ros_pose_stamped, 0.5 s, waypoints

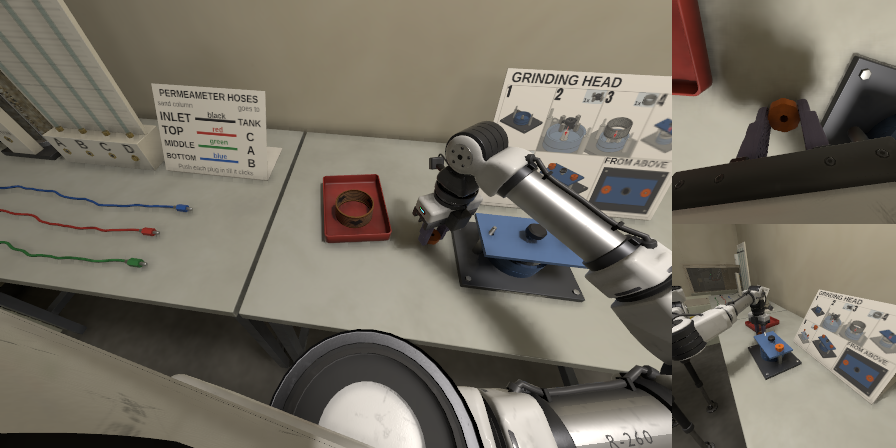R 615 -81 34, 0 0 -100, 61 -79 0, 32. Base. Camera 242 22 489, 59 18 -78, 29 -96 0
pose: {position: {x: 0.6150, y: -0.0811, z: 0.0338}, orientation: {x: 0.946, y: 0.323, z: -0.001, w: 0.000}}
gripper: {position: 0.0319}
base: {forward: 0.0000, left: 0.0000, turn_left: 0.000}

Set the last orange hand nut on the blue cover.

pose: {position: {x: 0.6145, y: -0.0810, z: 0.0621}, orientation: {x: 0.946, y: 0.323, z: -0.001, w: 0.000}}
gripper: {position: 0.0004}
base: {forward: 0.0000, left: -0.0001, turn_left: 0.000}
